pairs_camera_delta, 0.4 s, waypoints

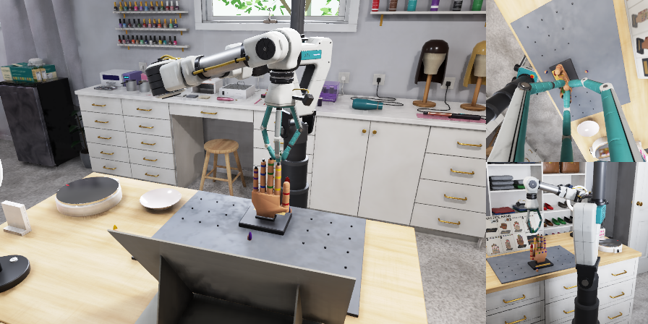R 99 -13 963, 1 92 39, -96 12 -27, 10, tips 0 -11 199, 8 5 198, -13 7 199. Base. Camera 611, -1 -92 -40

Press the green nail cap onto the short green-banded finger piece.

position x=-20 y=-19 z=+26 rotation rx=+0.6 ry=+5.6 rz=+2.6 grip=-10 thumb thumb_x=+0 thumb_y=+9 thumb_z=-3 index index_x=-7 index_y=-4 index_z=-3 middle middle_x=+11 middle_y=-8 middle_z=-5 | base forward=+0 left=+0 turn_left=+0.0
